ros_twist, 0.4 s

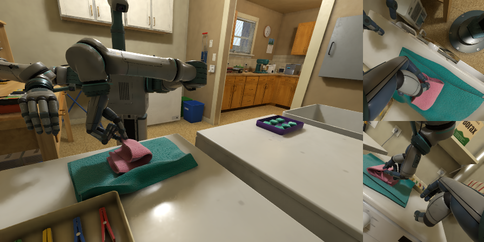R 506 -60 88, 39 26 -88, 73 49 47, 36, tips 15 22 122, 21 73 123, 4 73 123, -13 74 120, -27 75 108. L 499 115 62, -7 70 -71, -24 68 69, 0, tips 16 -42 123, 17 -53 120, 6 -37 85, -8 -30 74, -17 -31 66. Camera 936 249 284, -93 8 -35, 6 100 5

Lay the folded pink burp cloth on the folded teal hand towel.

right_twist: {linear: {x: 0.000, y: 0.000, z: 0.000}, angular: {x: 0.00, y: 0.00, z: 0.00}}
right_gripper: {position: 0.036}
right_thumb: {thumb_x: 0.000, thumb_y: 0.000, thumb_z: 0.000}
right_index: {index_x: 0.000, index_y: 0.000, index_z: 0.000}
right_middle: {middle_x: 0.000, middle_y: 0.000, middle_z: 0.000}
right_ring: {ring_x: 0.000, ring_y: 0.000, ring_z: 0.000}
right_little: {little_x: 0.000, little_y: 0.000, little_z: 0.000}
left_twist: {linear: {x: 0.026, y: -0.022, z: -0.002}, angular: {x: -0.03, y: -0.02, z: 0.06}}
left_gripper: {position: 0.001}
left_thumb: {thumb_x: -0.001, thumb_y: -0.005, thumb_z: -0.001}
left_index: {index_x: -0.001, index_y: 0.004, index_z: -0.001}
left_middle: {middle_x: 0.002, middle_y: 0.001, middle_z: -0.004}
left_ring: {ring_x: 0.001, ring_y: 0.003, ring_z: -0.010}
left_little: {little_x: 0.000, little_y: 0.003, little_z: -0.010}
